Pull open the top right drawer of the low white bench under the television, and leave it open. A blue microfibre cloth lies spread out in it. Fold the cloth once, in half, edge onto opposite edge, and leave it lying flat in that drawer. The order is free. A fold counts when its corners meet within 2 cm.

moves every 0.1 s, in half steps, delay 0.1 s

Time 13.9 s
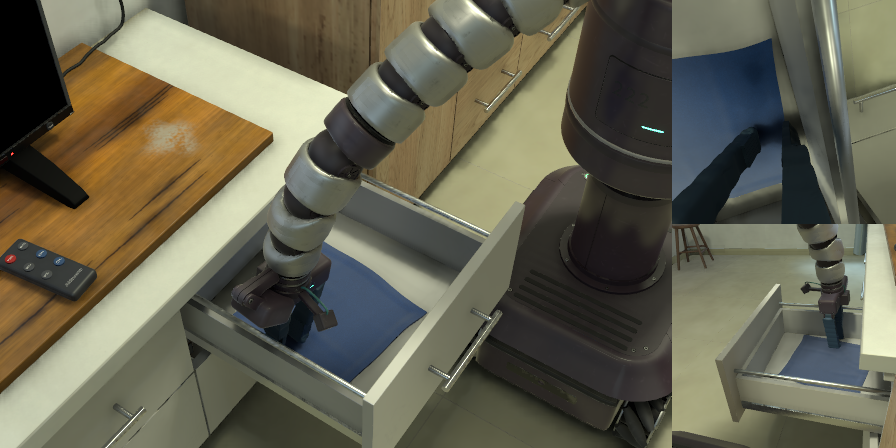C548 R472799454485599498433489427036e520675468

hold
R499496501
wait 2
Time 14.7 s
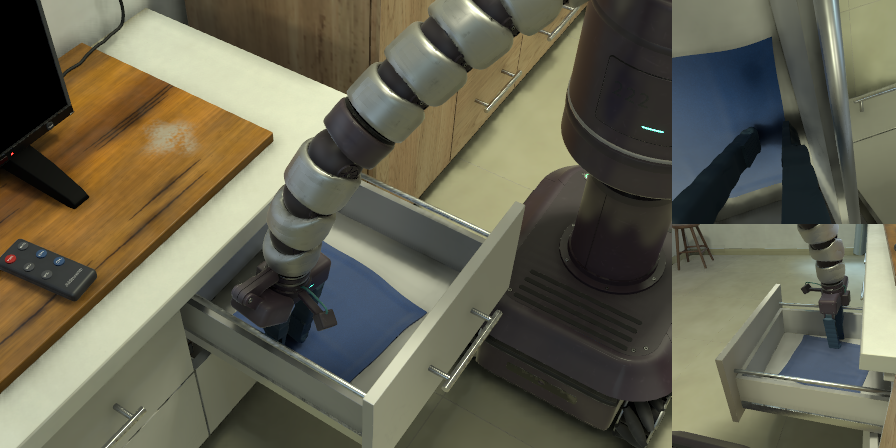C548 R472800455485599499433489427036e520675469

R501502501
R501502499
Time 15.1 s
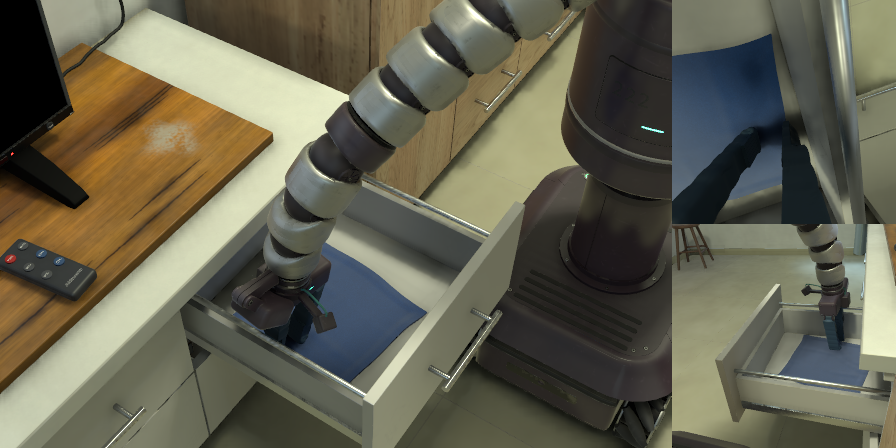C548 R472801455484599499432489427036e520677468

R501502501500500500500
R500502500
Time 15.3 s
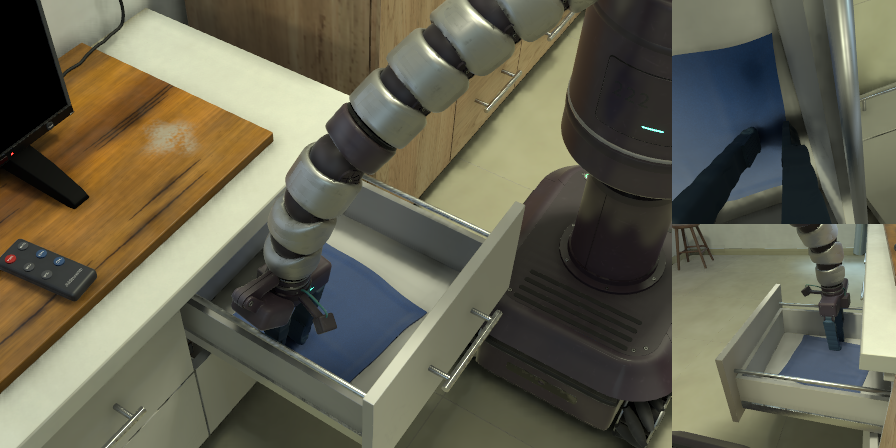C548 R472801455484599499433489427036e520678469

hold
hold
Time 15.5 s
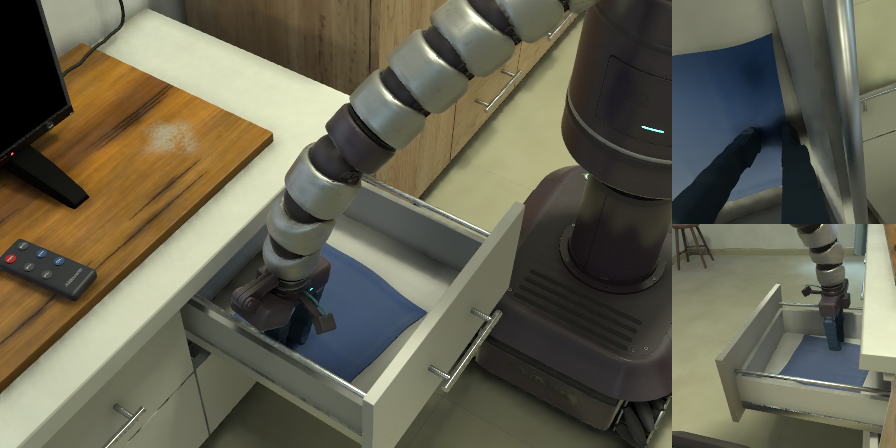C548 R472801455485599499432489427036e520678469

hold
R503500503497500503500
R505500506494498505500
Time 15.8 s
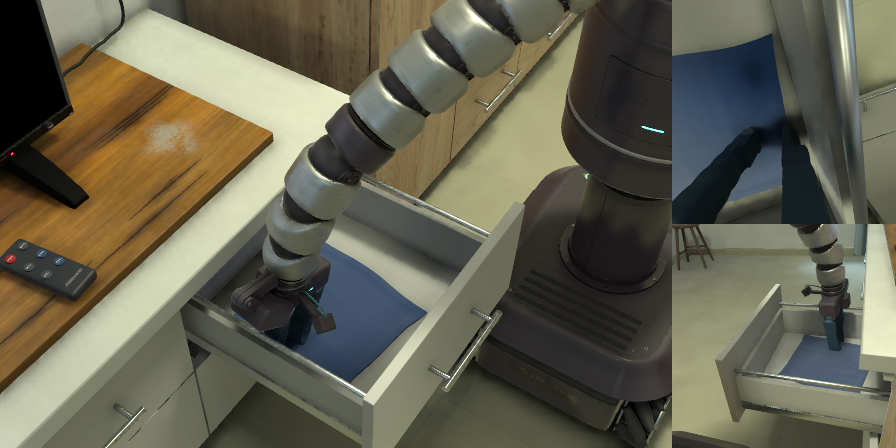C548 R472801455485599499432489427036e520679469

R509502510491498508494
R511500512488498514500
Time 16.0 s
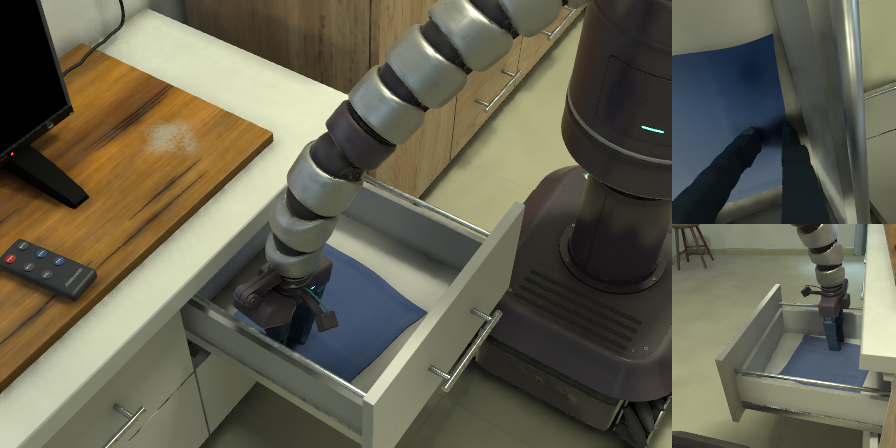C548 R472801456483599497433487427035e520676470

R511500512484498518492
R511502512482498516500
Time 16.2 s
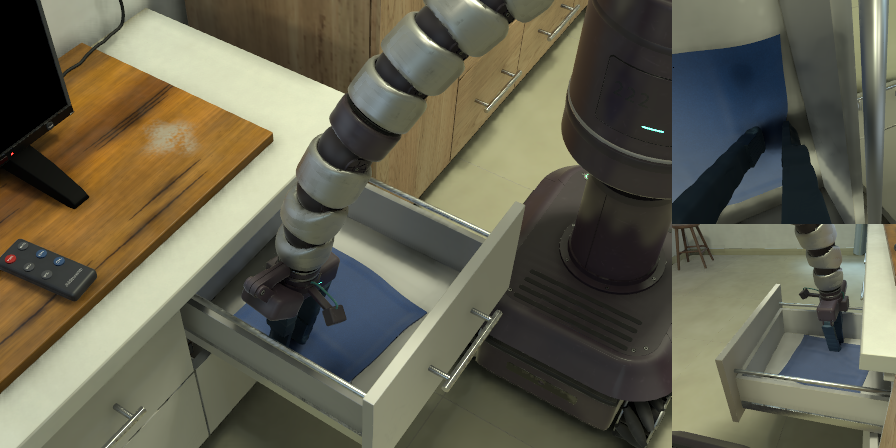C548 R473801457479597493434480427029e519673472

R510500515482498516493
R510500515482496516500
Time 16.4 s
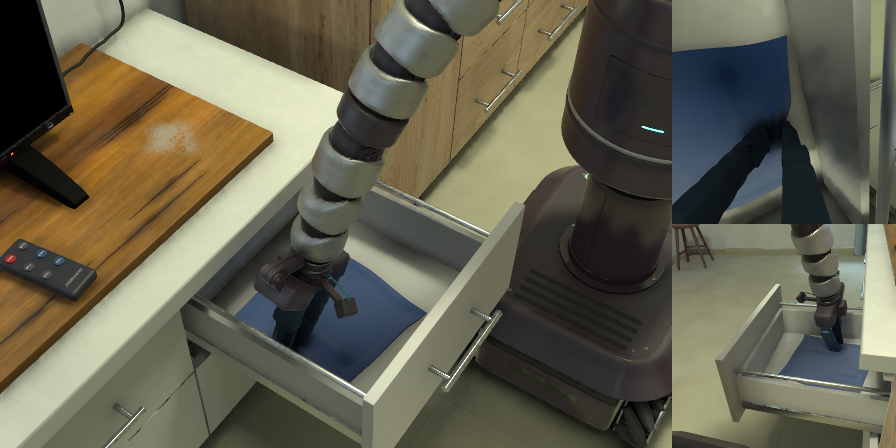C548 R474801458473595487436472428021e518672477

R508498512482496513494
R508498509487498509500
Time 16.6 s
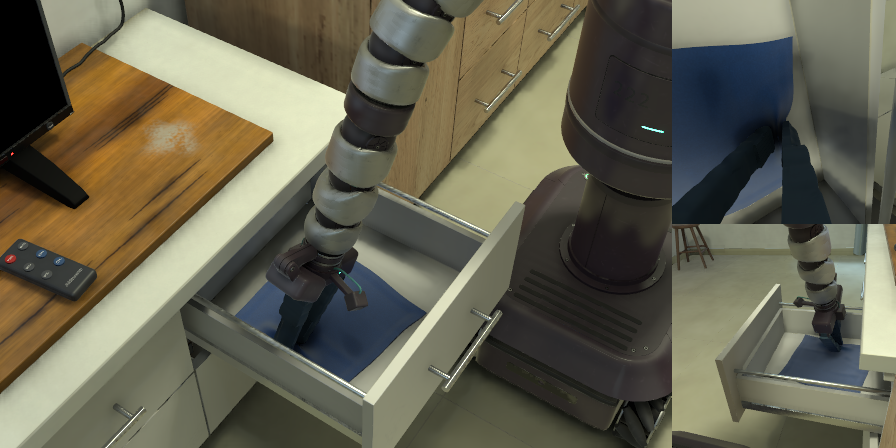C548 R476801459467592481439464430015e518672484

R505498506491498505491
hold
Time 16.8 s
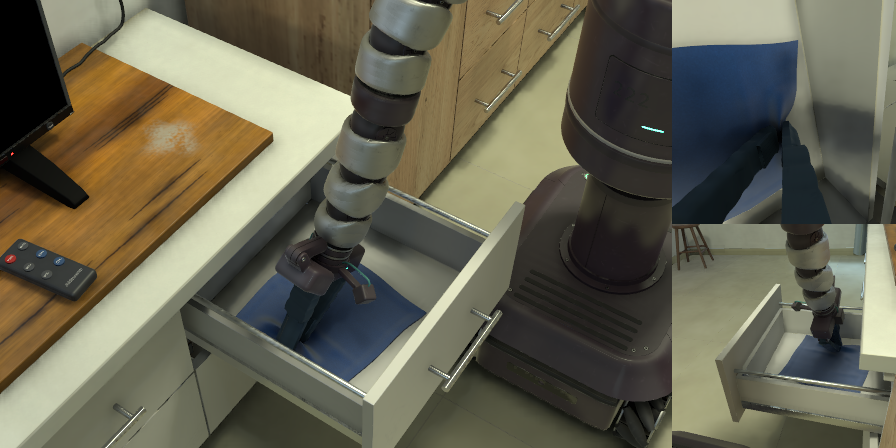C548 R477801460464590477441459431009e519673490

hold
hold
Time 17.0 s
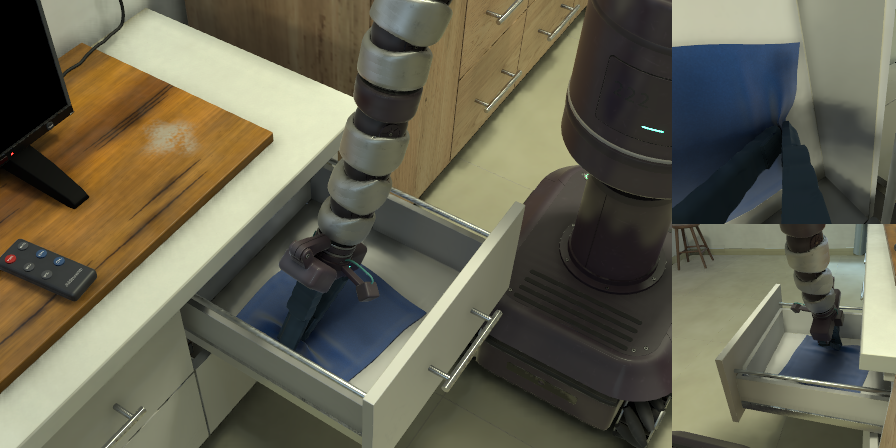C548 R477802460463590475441457431002e519674492

R500500500
hold
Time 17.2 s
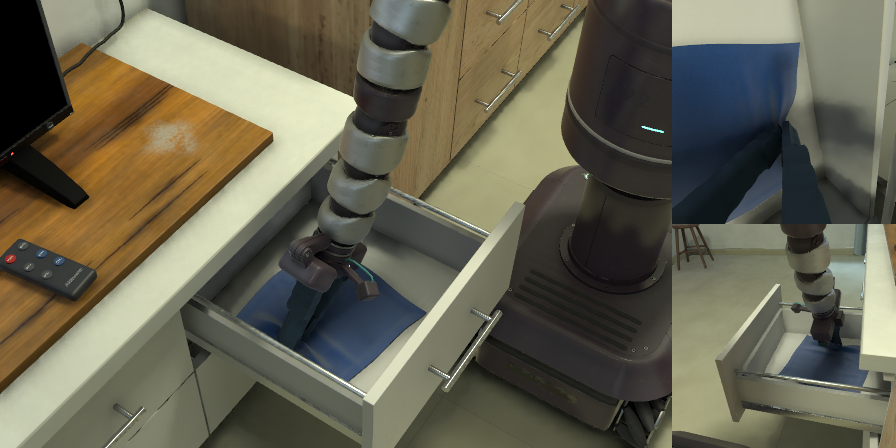C548 R477802460463590475441457431002e519674493

hold
hold
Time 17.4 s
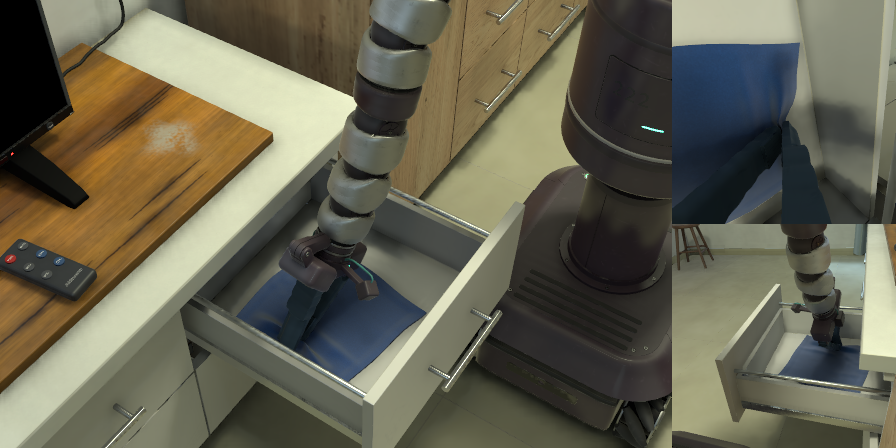C548 R477802460463589475441457432002e519674493

R504490505497500503500
R508484512495500507500
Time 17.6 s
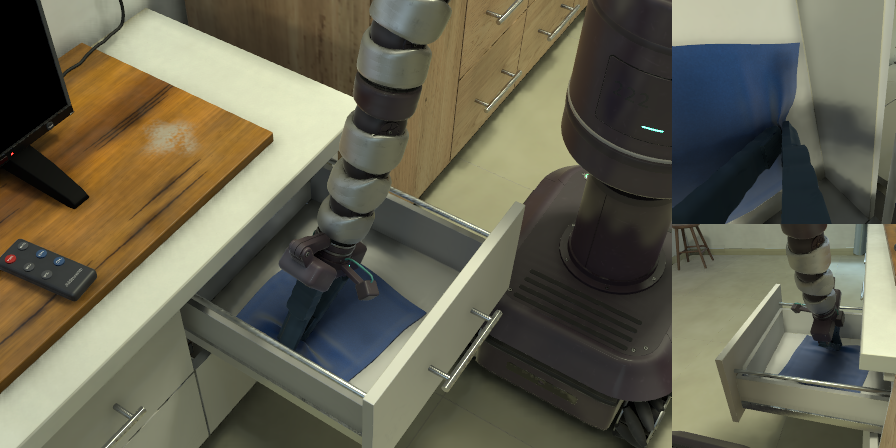C548 R477802460463589474441457432002e519674493

R516472518491498511500
R523462527486496512500
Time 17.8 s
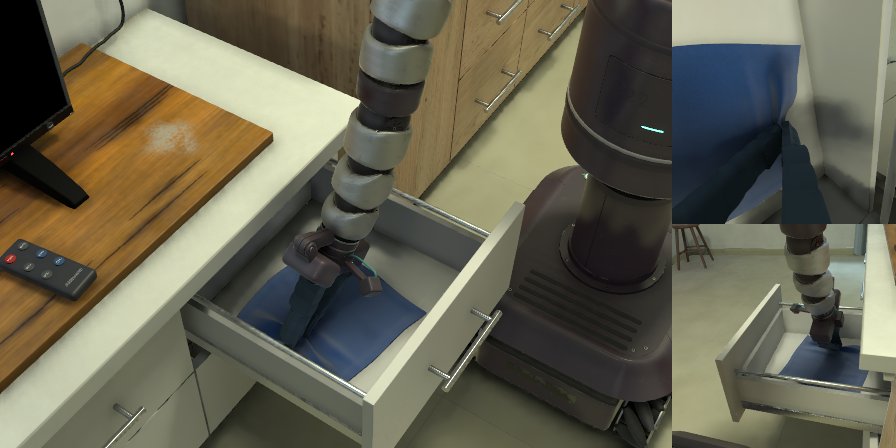C548 R478800462461588473442454432002e520674495

R532460538486496512500
R544472549488498507500
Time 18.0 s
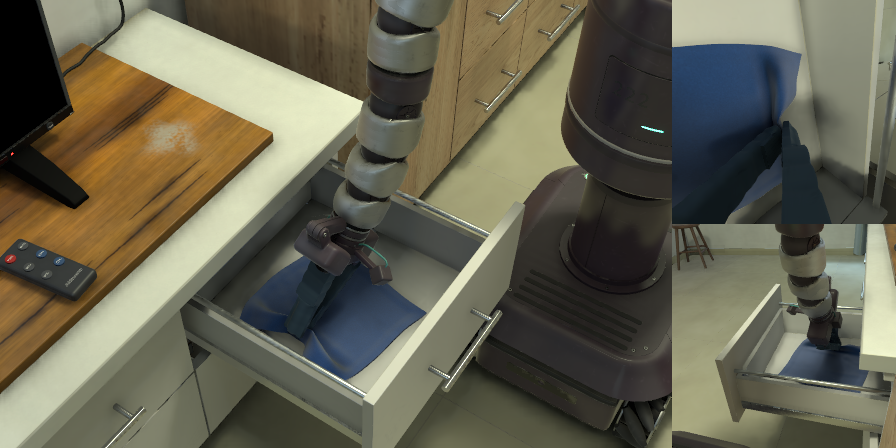C548 R480796464457585469445449434002e522672500

R547482554497500500500
R551490559506500492500
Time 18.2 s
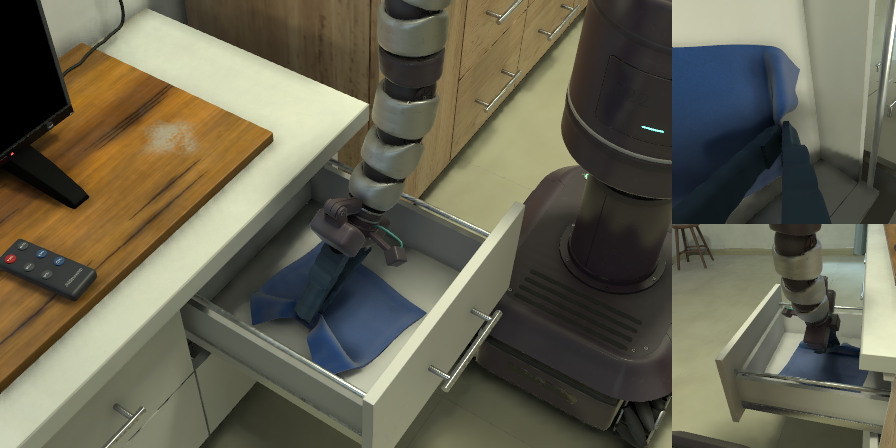C548 R485793469455582465448444436002e524670506

R544498557514502489500
R543508553517502486500
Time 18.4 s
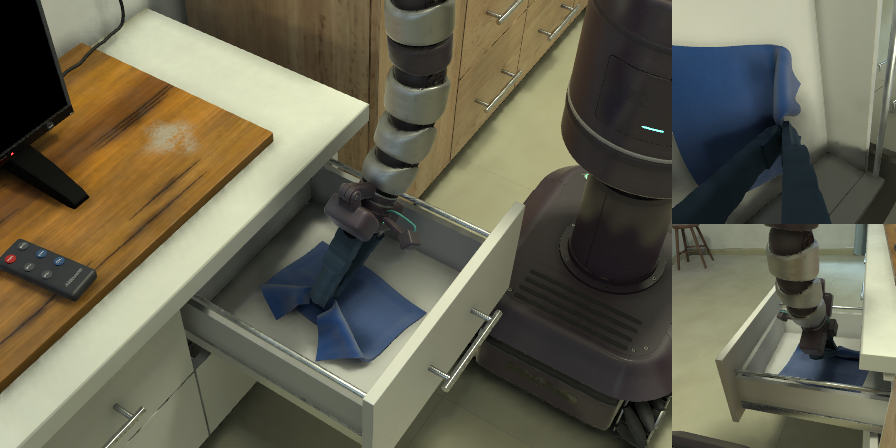C548 R491792476457584467447446435002e526667508

R535516539515502487500
R526520528511502491500
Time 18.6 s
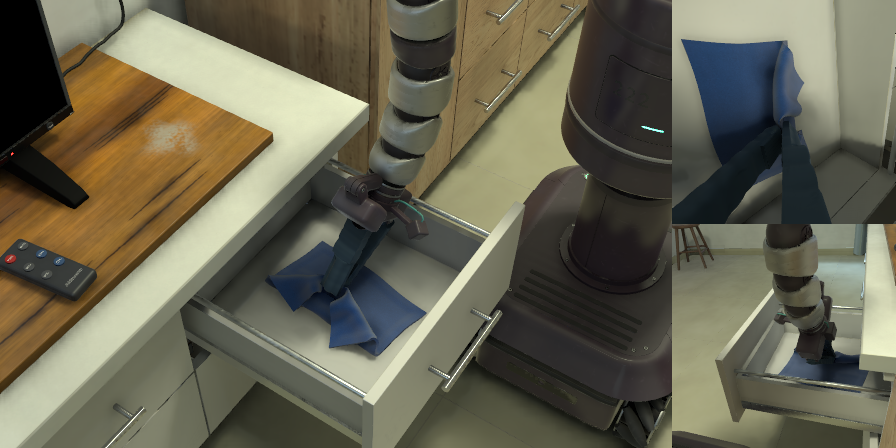C548 R495793482461588472444453432002e526665507

R517518520506502495500
R509512511503502497500
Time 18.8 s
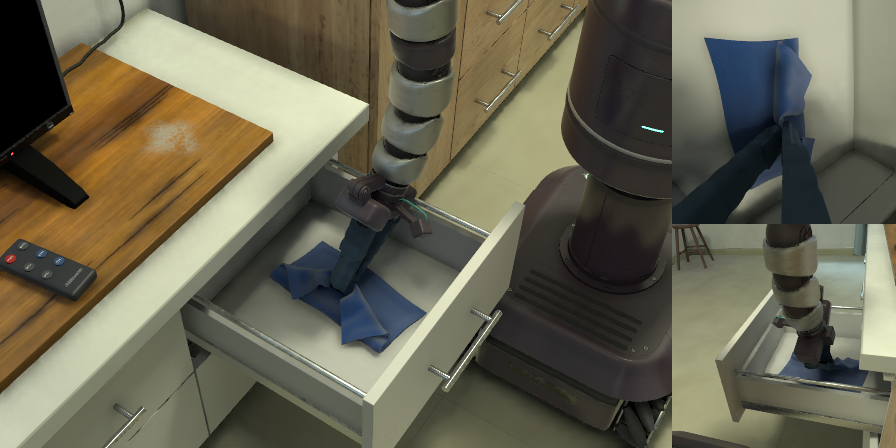C548 R498796485464590475442458431002e526666507

R507504505
hold
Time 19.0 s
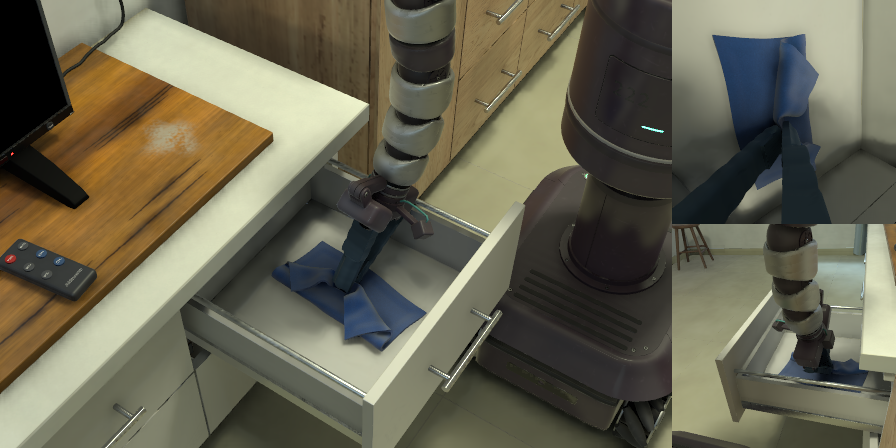C548 R499798486465591477441459431002e526667507

hold
hold
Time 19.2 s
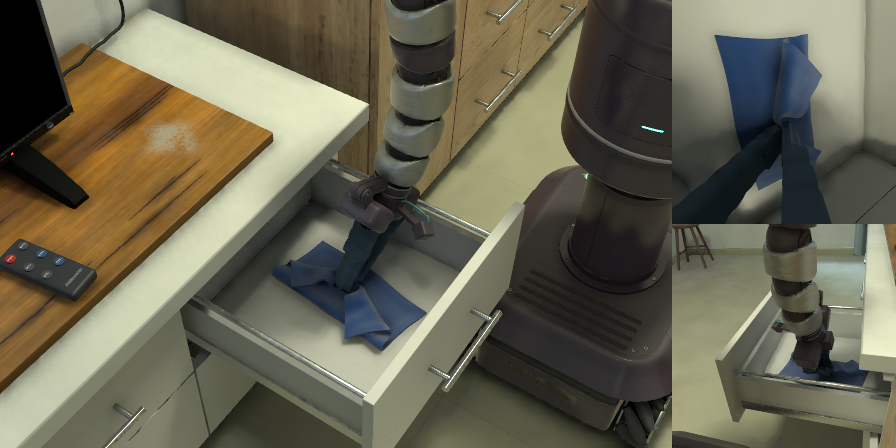C548 R500798487465591477441459431002e526667507

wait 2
R500496500500500500522
hold
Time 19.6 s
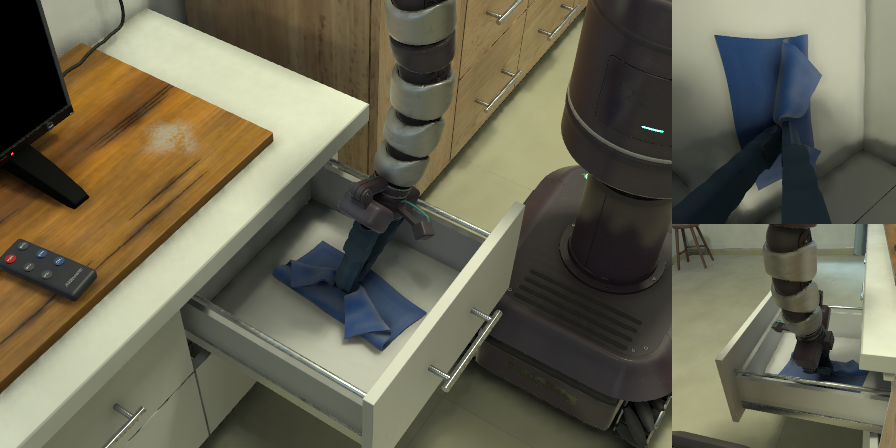C548 R500798487465591477441459431002e526667507

hold
hold
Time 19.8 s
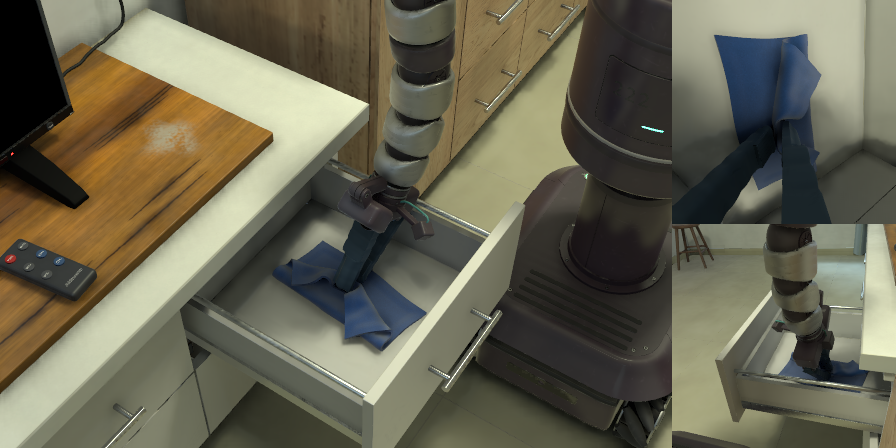C548 R500798487465591477441459431023e526667507

R500496500500500500506
R500496500503500497500
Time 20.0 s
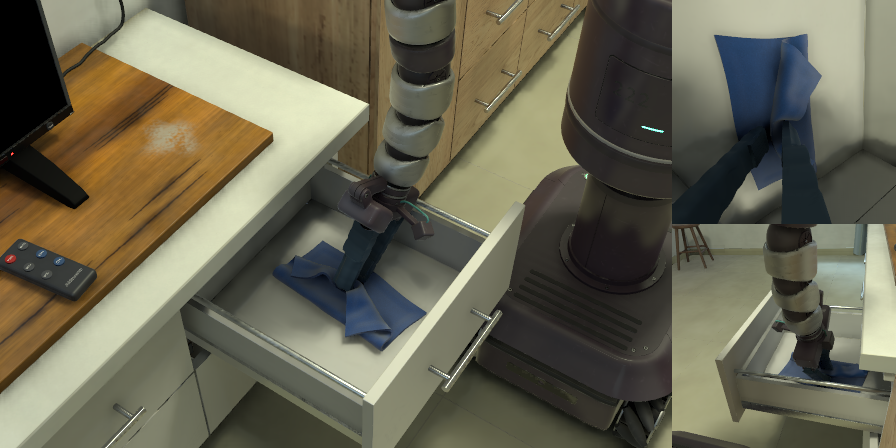C548 R500798487465591477441459431024e526667507

R500494500508500493500
R500492500508500494500
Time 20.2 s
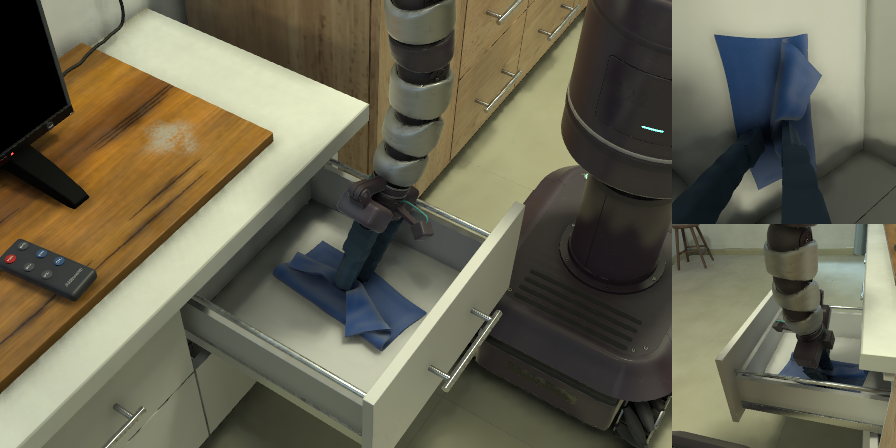C548 R499798487466591478440460430030e525667507

hold
Re492498491
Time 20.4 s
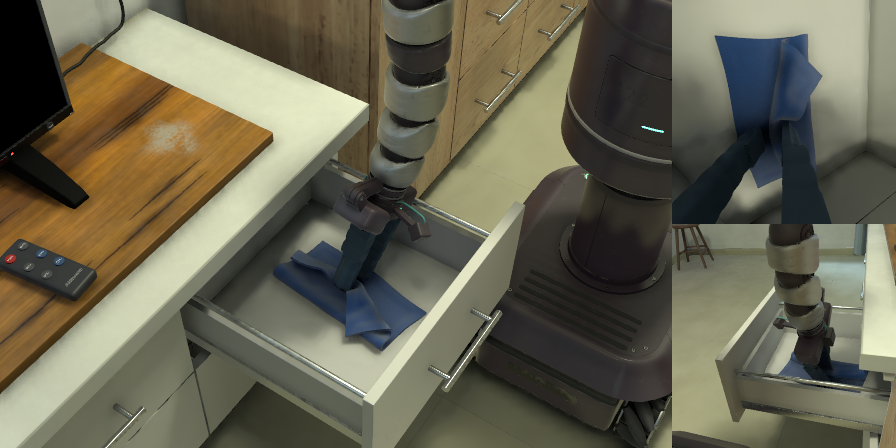C548 R500798487468593480439464429030e525665504

hold
Re488498486
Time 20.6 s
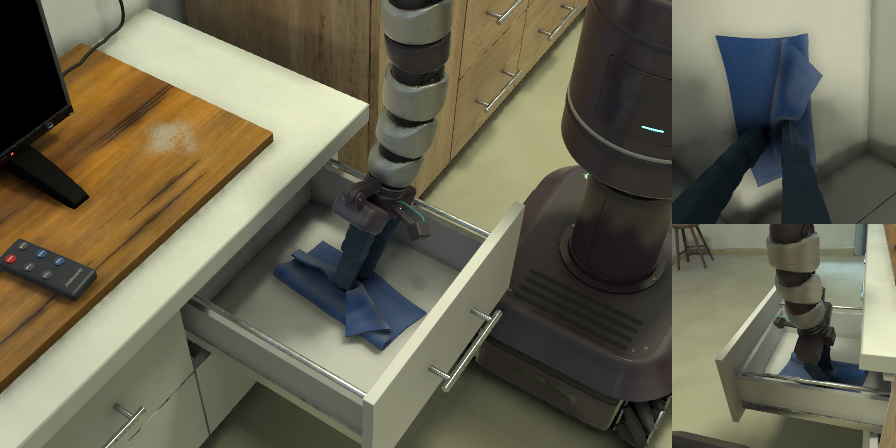C548 R499797487469593480439464429030e524665504

R502496499
hold
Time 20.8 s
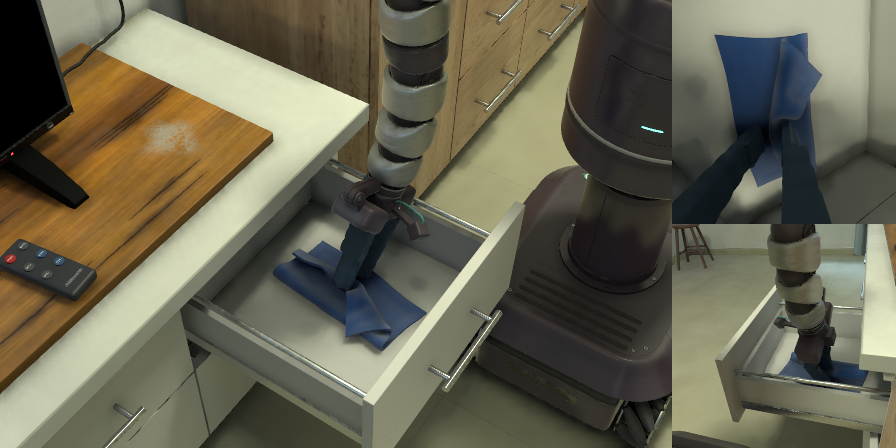C548 R499797487468593480439464429030e523665503

Re491498489
hold
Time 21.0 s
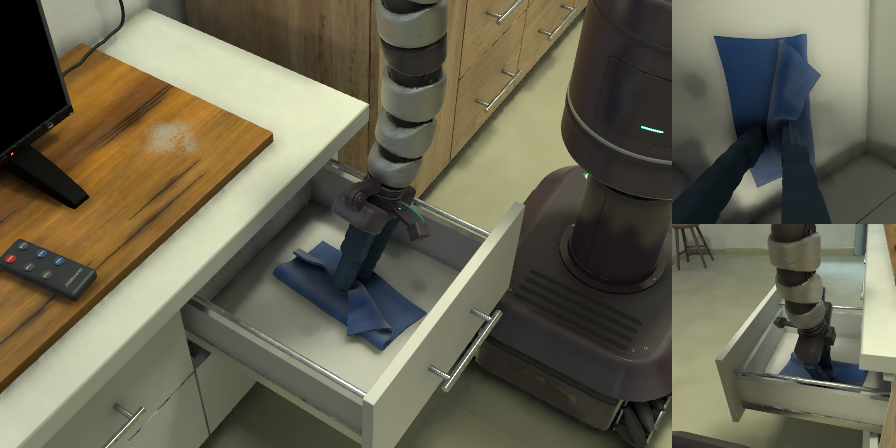C548 R499797486468593480439464429030e522665502

hold
hold
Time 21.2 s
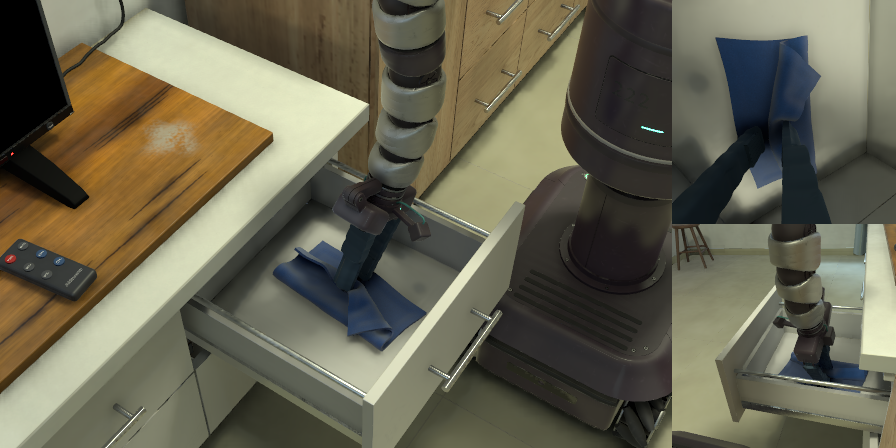C548 R500798487469593480439465429030e521665502

Re492500497
hold
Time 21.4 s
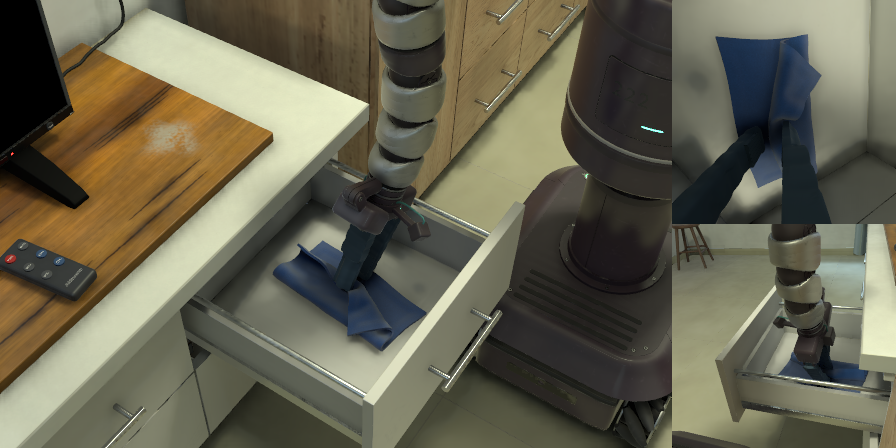C548 R500797487469593481439465429030e521665502

R502496499
hold
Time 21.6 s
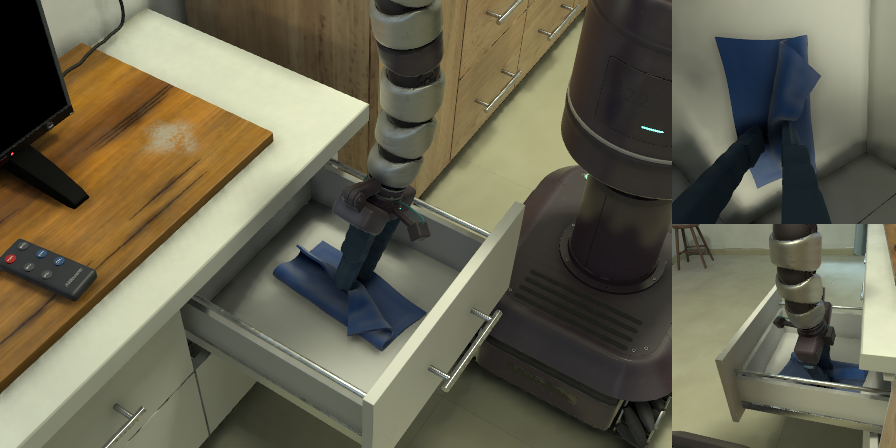C548 R500798487469593480439464429030e520665502

hold
R500496500
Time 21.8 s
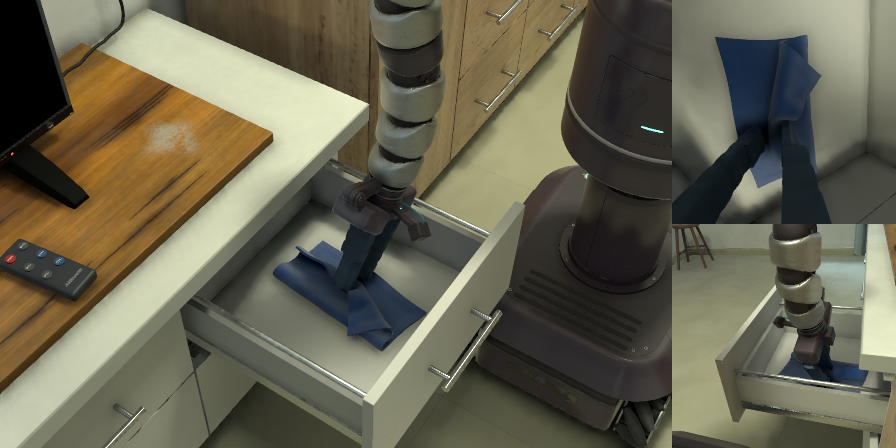C548 R500797487469593481439465429030e520665502

hold
R500496500e504498505
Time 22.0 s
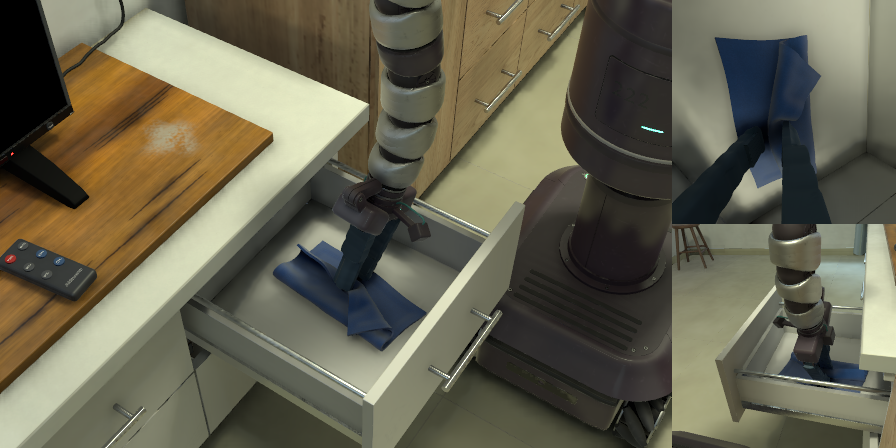C548 R500797486469593481439465429030e520665502

Re507498505
Re507498505
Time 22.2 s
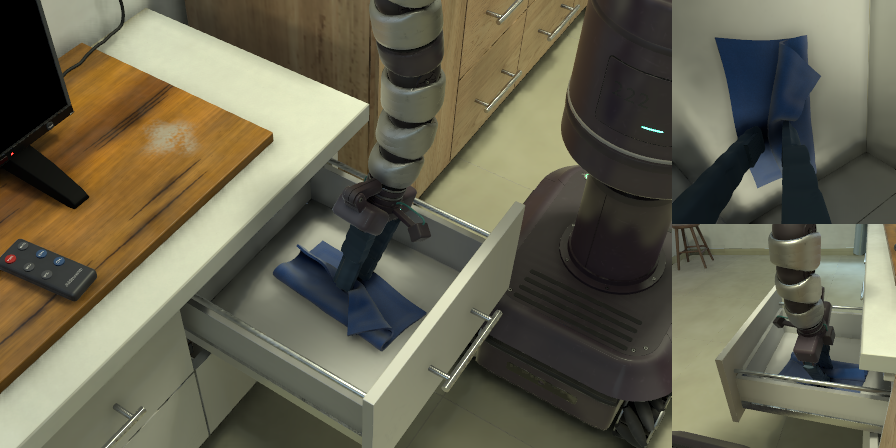C548 R500797486469593481439465429030e520665502

R502496499e506500508
Re506500508
R502494499505502496508e508490494
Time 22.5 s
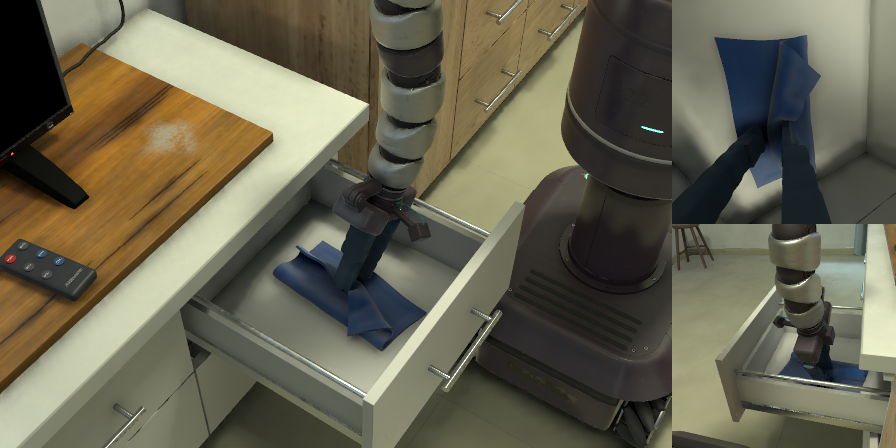C548 R500797486468593481439465429030e520665502

R500488500514502485500e496474461
R503476497523504478500e490454445
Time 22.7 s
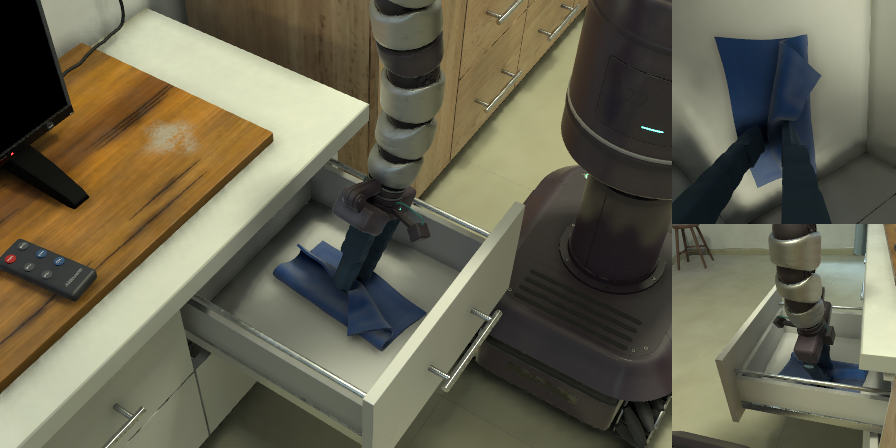C548 R499797487469593482439466429033e520665501

R505462496524504476500
R507460496520502480500
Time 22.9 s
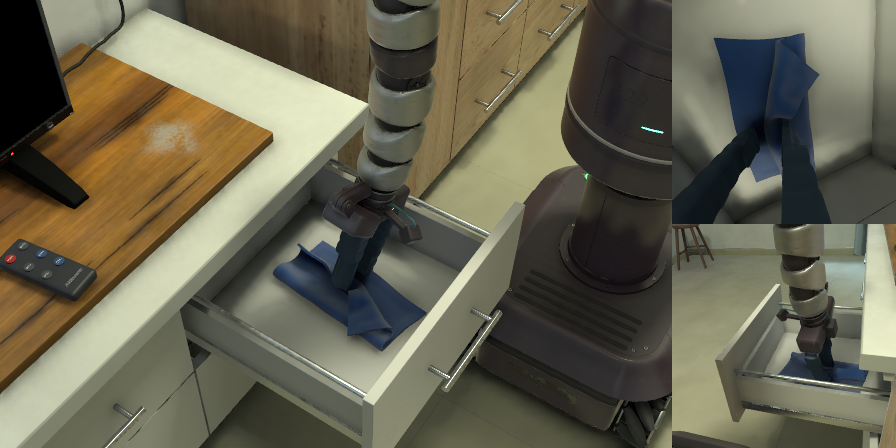C548 R499795486476597490435476427038e520660495

R506464495515502484500
R509472498511502488500e541484471
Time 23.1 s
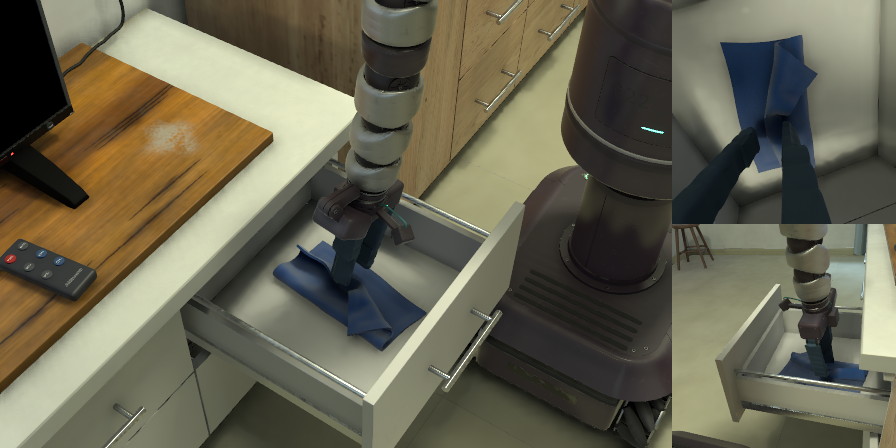C548 R499791486483598497434486427038e518654490

hold
R511496506
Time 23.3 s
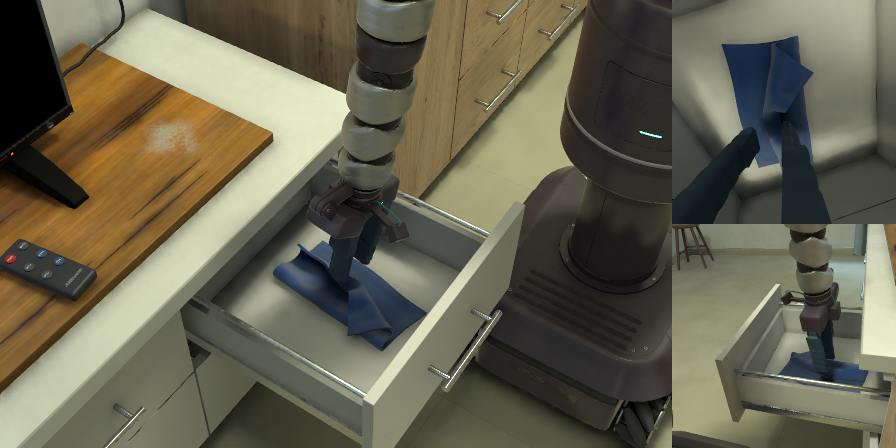C548 R498788485485599498433488427038e518651488

R510506508e544518486
Re546514488
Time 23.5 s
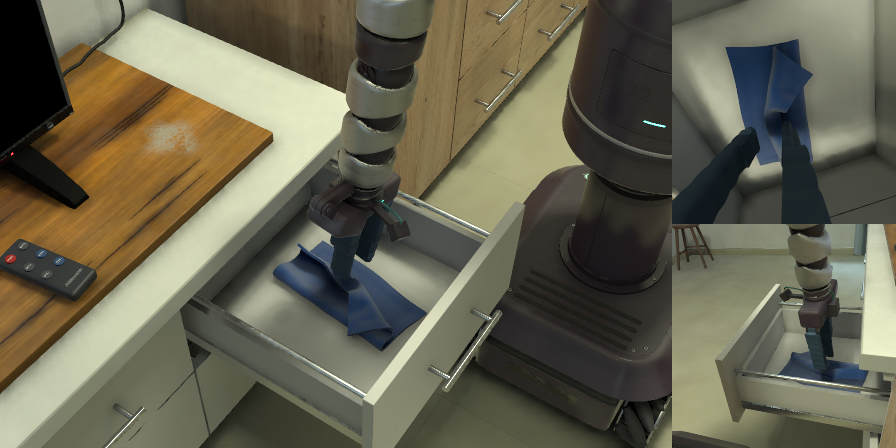C548 R499788485486599500433490427038e518650488

Re546512488
R500496500500500500500
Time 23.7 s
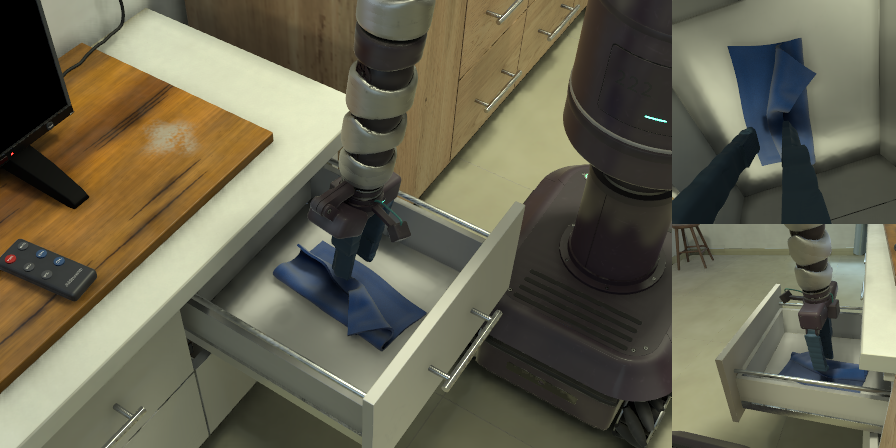C548 R499788486486599500433490427038e518651488

hold
R496498498501500501462
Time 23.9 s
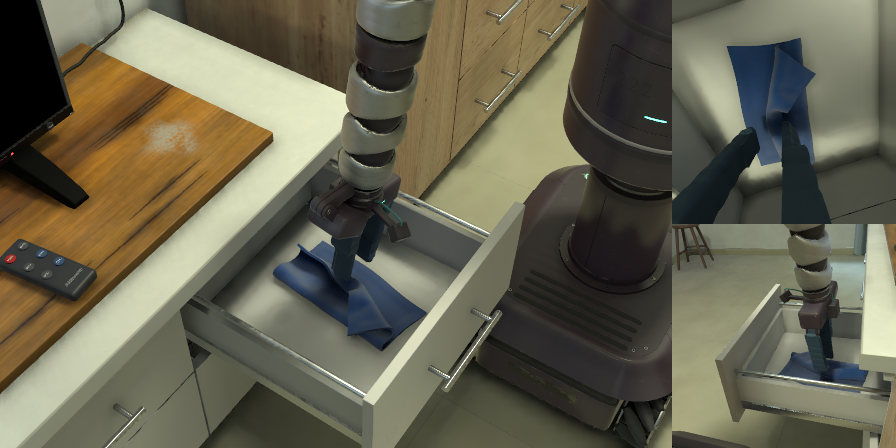C548 R499788485486599500433490427038e518651487

R489500494506500503500
R489504491508500503500
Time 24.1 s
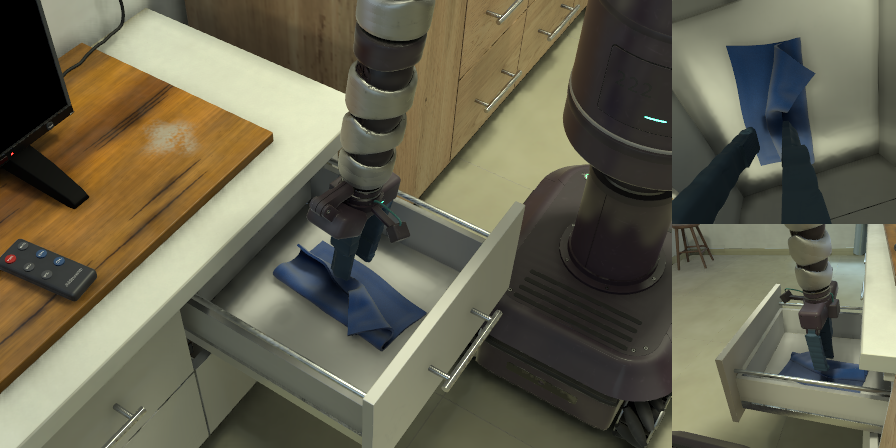C548 R499788485486599500433490427036e518651487

R493502493
hold
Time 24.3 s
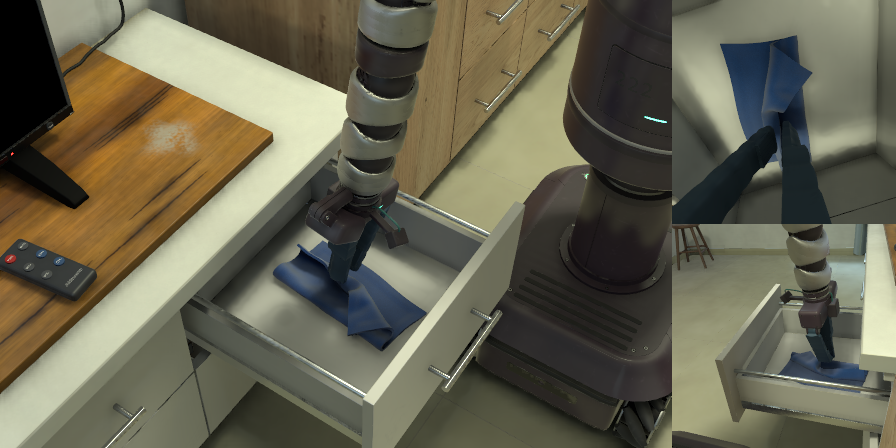C548 R497789484484599503433491426001e519652484

hold
hold
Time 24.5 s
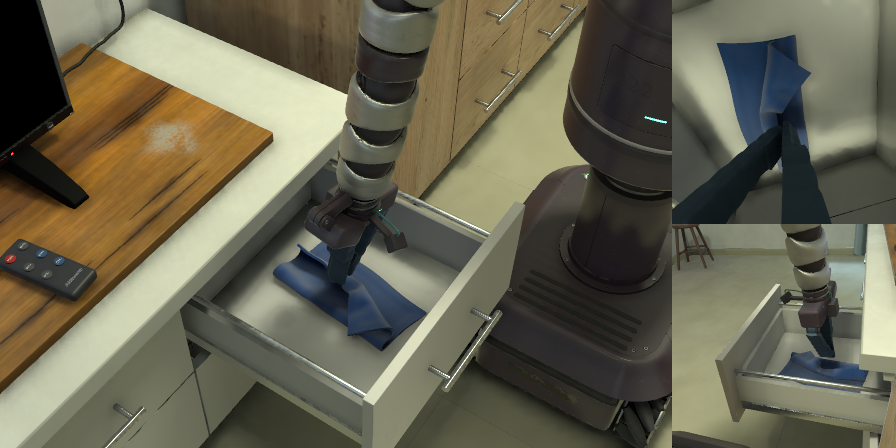C548 R497789484484599504433491426000e519652483

hold
R494498503503500500500
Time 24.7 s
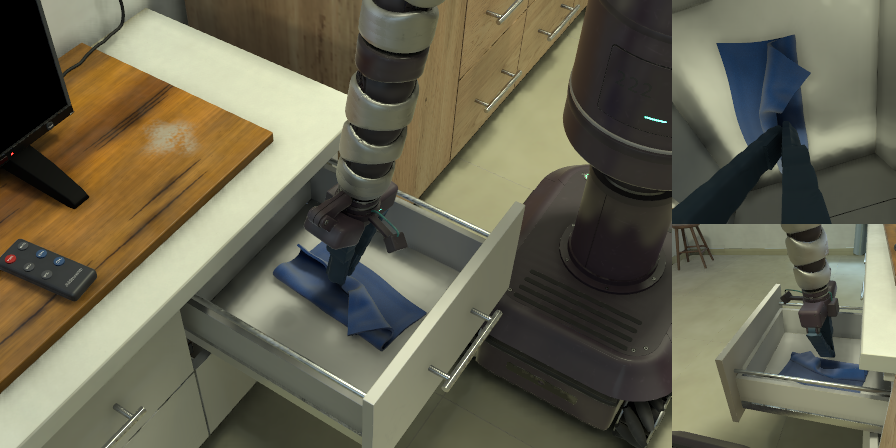C548 R497789484483599503433491426000e519652483

R493500501504502499500
R494502497504502496500
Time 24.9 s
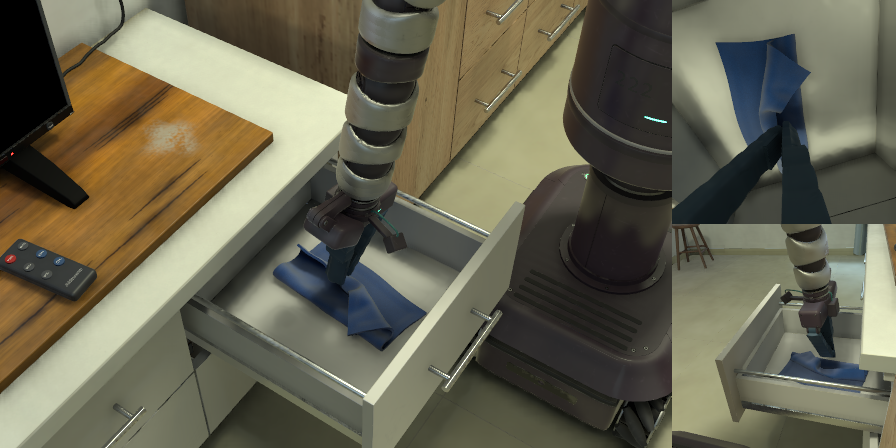C548 R496789484483598504433492426000e519653483

R490502498504502496500
R489502497504502496500
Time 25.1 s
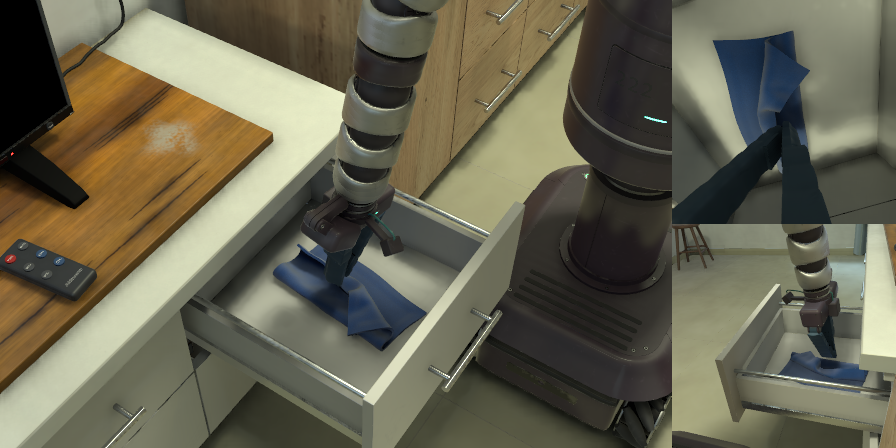C548 R495790484484599506432494427000e519653482

R490506493503502497500
R492518491501502499500
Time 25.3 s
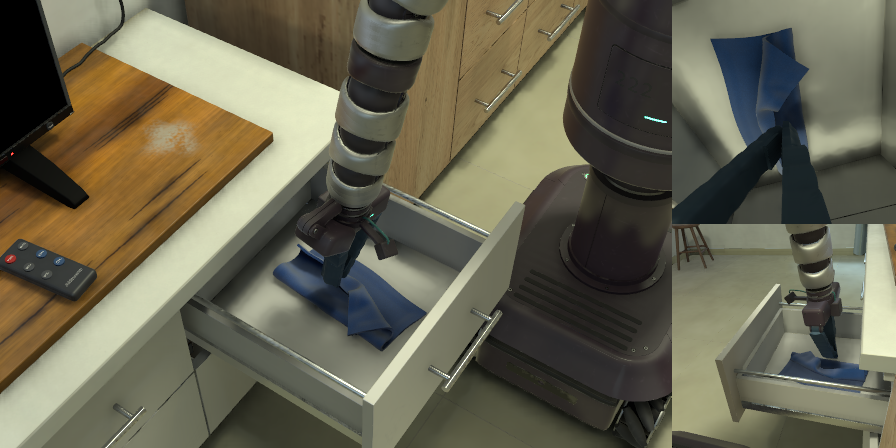C548 R494791484486599508432496427000e518655482

R496526498
R504524507500500503500
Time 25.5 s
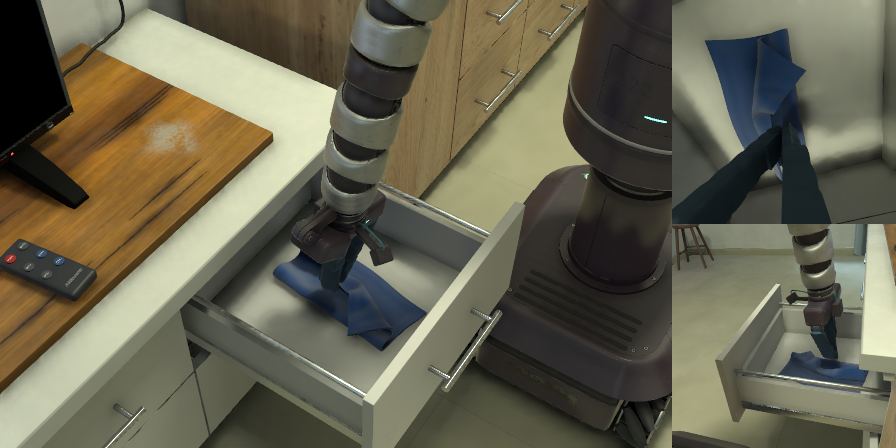C548 R493793483488599509431498428000e518657482

R517516517501500504500
R529506525
